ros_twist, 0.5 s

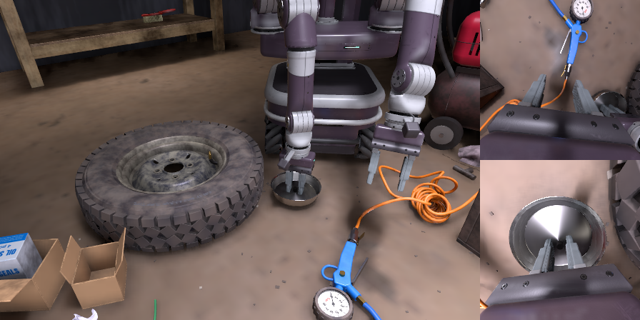R 412 -79 26, 0 0 -100, -23 -97 0, 26. L 577 116 183, 29 -11 -95, -29 -96 2, 54. Camera 1204 -101 614, -84 -15 -53, -16 99 -4

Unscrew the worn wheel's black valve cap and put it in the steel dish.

right_twist: {linear: {x: -0.016, y: -0.005, z: 0.143}, angular: {x: 0.00, y: 0.00, z: 0.00}}
right_gripper: {position: 0.026}
left_twist: {linear: {x: 0.000, y: 0.000, z: 0.000}, angular: {x: 0.00, y: 0.00, z: 0.00}}
left_gripper: {position: 0.054}
